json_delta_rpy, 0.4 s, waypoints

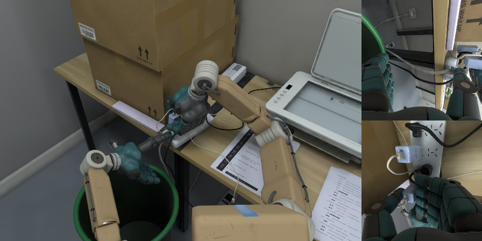R 606 -396 837, 37 6 -93, -92 15 -35, 24, tips 0 -55 180, 43 -5 173, 14 -5 173, -14 -5 173, -43 -6 173. L 640 -302 706, -23 -86 -46, -13 -44 89, 156, tips 0 99 179, 43 -93 183, 14 -93 183, -14 -93 183, -43 -93 183. Camera 67 212 1632, 47 -54 -69, -76 -65 -1

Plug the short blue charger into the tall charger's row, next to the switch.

{"right": {"position": {"x": 0.6, "y": -8.6, "z": -3.1}, "rotation": {"roll": -0.5, "pitch": 0.6, "yaw": -0.2}, "grip": 0.06, "thumb": {"thumb_x": 0.0, "thumb_y": 25.2, "thumb_z": -2.8}, "index": {"index_x": 0.0, "index_y": -10.2, "index_z": -6.6}, "middle": {"middle_x": 0.0, "middle_y": -10.2, "middle_z": -6.6}, "ring": {"ring_x": 0.0, "ring_y": -10.2, "ring_z": -6.6}, "little": {"little_x": 0.0, "little_y": -10.2, "little_z": -6.6}}, "left": {"position": {"x": -0.8, "y": 1.8, "z": -9.6}, "rotation": {"roll": 1.9, "pitch": 0.0, "yaw": 0.0}, "grip": 0.97, "thumb": {"thumb_x": 0.0, "thumb_y": -22.0, "thumb_z": 9.0}}}
